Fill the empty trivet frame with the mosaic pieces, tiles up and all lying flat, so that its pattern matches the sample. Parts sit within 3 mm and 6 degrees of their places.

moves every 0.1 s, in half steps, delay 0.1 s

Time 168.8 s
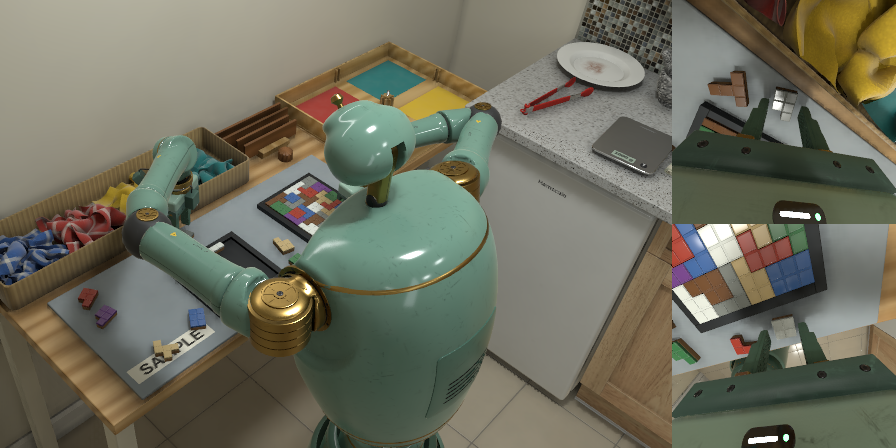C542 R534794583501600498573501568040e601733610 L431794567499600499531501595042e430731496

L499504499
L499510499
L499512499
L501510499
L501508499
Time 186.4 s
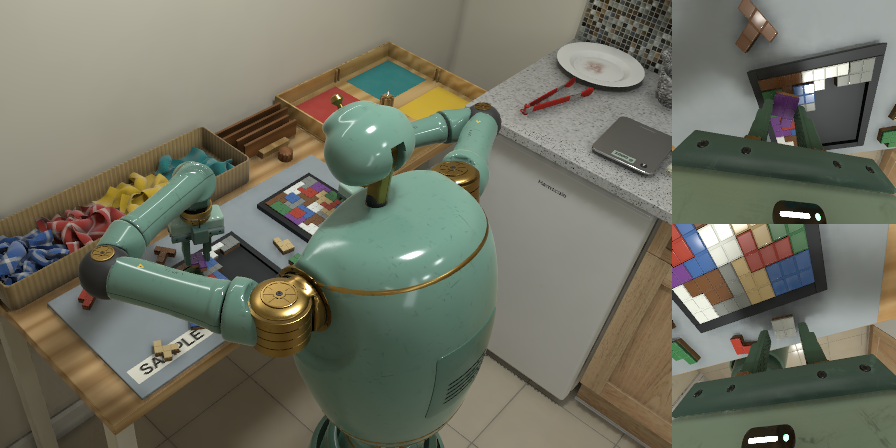C542 R534794583501600498573501568040e601733610 L446788538498600500591502542031e417731474

L566502553501464499500
L561506547501466501500
L556506544501470501500
L543508534501476499500
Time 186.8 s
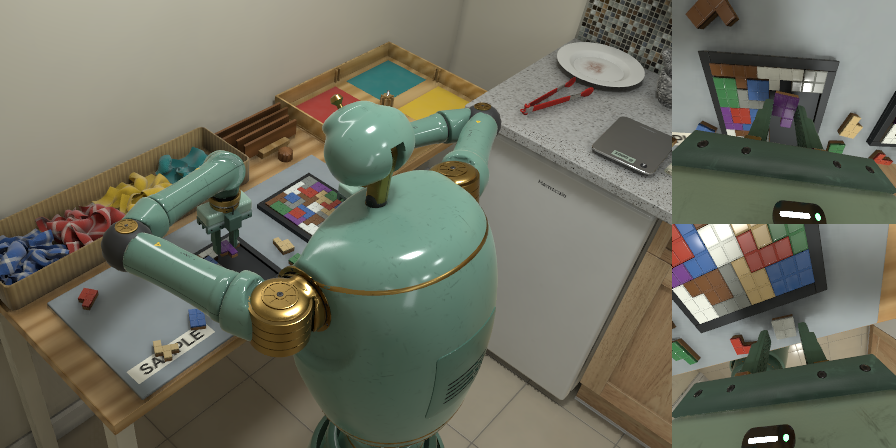C542 R534794583501600498573501568040e601734610 L461789551498600499575502566031e426728491

L531510523501482499500
L516512509
L507512505
L501510499
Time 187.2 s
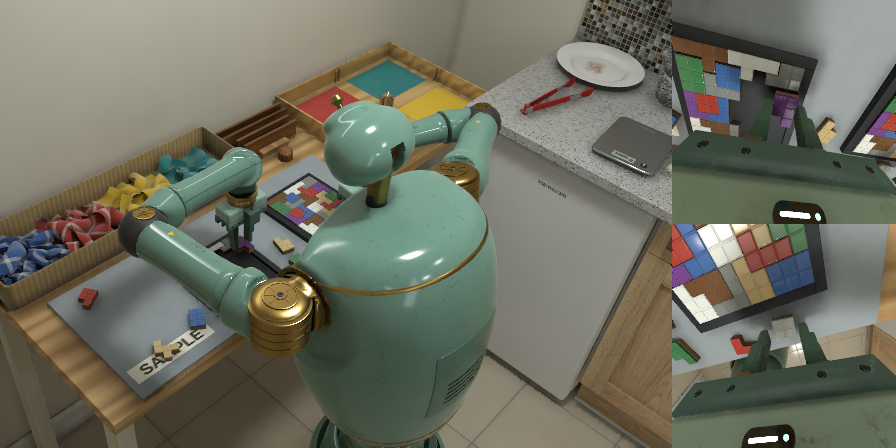C542 R534794583501600498573501568040e601734610 L467791555498600500568502574031e429729495

hold
L500502497
hold
hold
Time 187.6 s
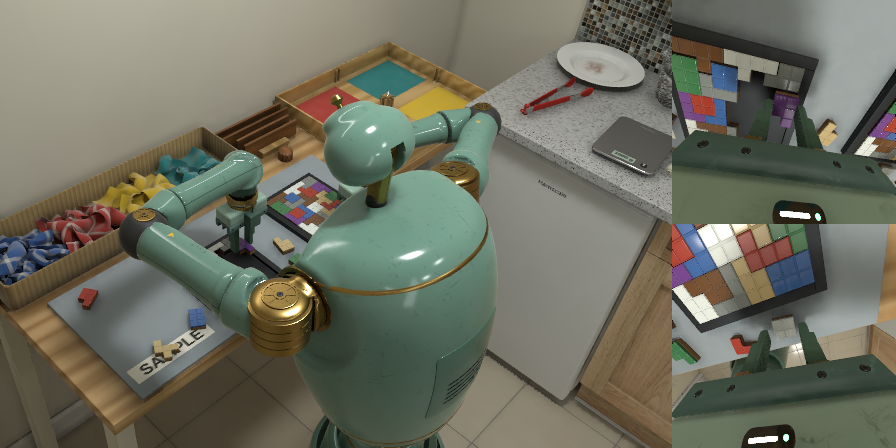C542 R534794583501600498573501568040e601734610 L467792555498600500568501573031e429730495

hold
L499498499
L497500497
L497504497
L499508499
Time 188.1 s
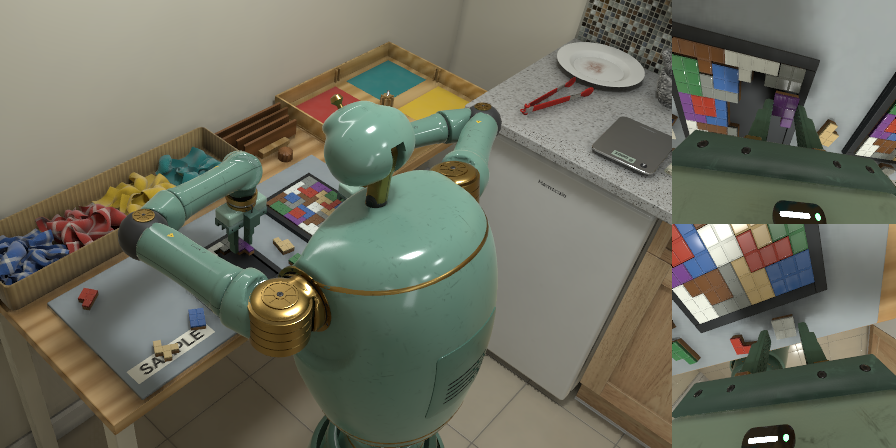C542 R534794583501600498573501568040e601734610 L467792555498600500568501573031e429730495

L499510499
L500510500
L501508501
L501506501
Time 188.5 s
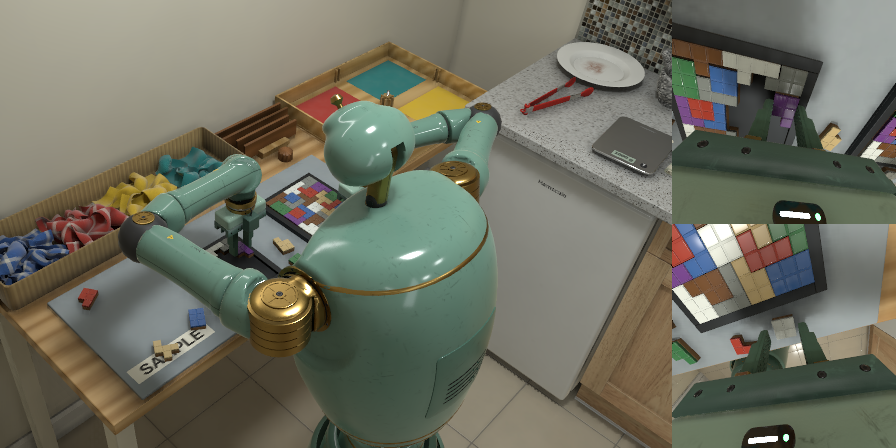C542 R534794583501600498573501568040e601734610 L466795555498600500568501573031e428731495

L500504503
hold
hold
hold
L501498499500500500514
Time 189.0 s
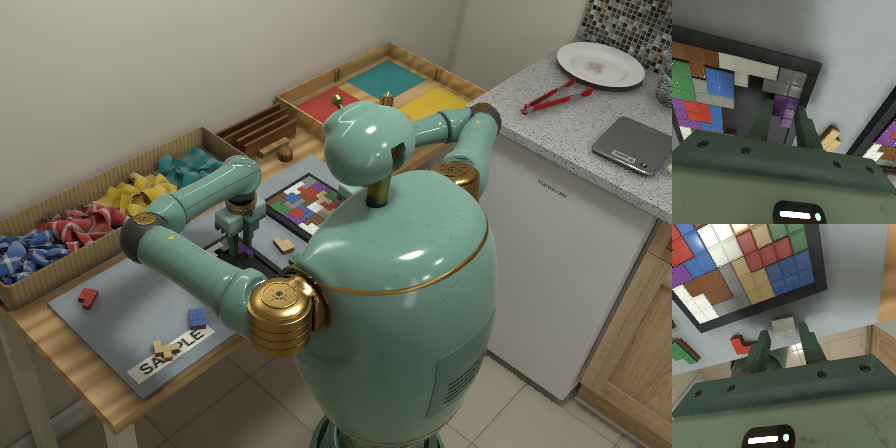C542 R534794583501600498573501568040e601734610 L466796555498600500568501573031e429732495

L501500499500500500507
hold
hold
hold
